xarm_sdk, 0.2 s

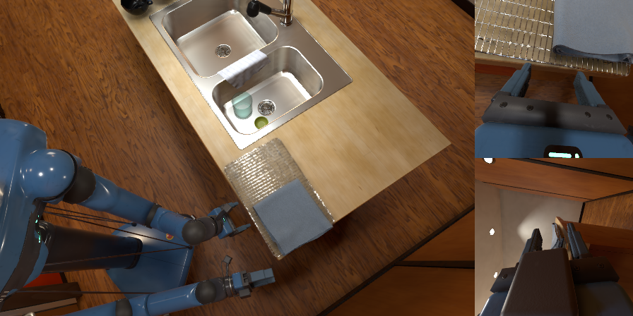R 685 88 975, 90 44 2, 16 -28 -95, 50. L 540 263 972, 50 45 -75, 67 -74 0, 80. Camera 651 130 2061, -15 30 -94, 97 22 -8
right.set_servo_cartesian([685.0, 88.2, 975.2, -88.6, -18.8, -64.0])
right.set_gripper_position(450)
left.set_servo_cartesian([540.0, 263.3, 972.3, 180.0, -41.8, 42.0])
left.set_gripper_position(724)

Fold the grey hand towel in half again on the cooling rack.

right.set_servo_cartesian([685.0, 88.7, 975.1, -88.6, -18.7, -64.0])
left.set_servo_cartesian([539.3, 266.4, 963.0, 180.0, -41.7, 42.0])
